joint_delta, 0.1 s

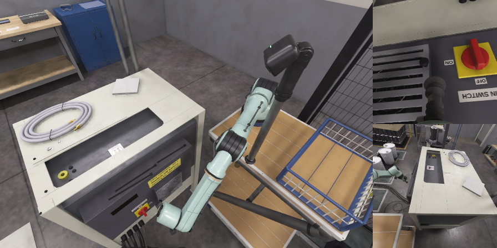R joints -106 85 -10 49 -20 57 114, 262 655 783, 48 -4 -88, -4 100 -7, 40. Camera -43 747 1745, 51 -44 -74, -66 -75 0

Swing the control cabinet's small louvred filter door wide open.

R512525508475472514438500
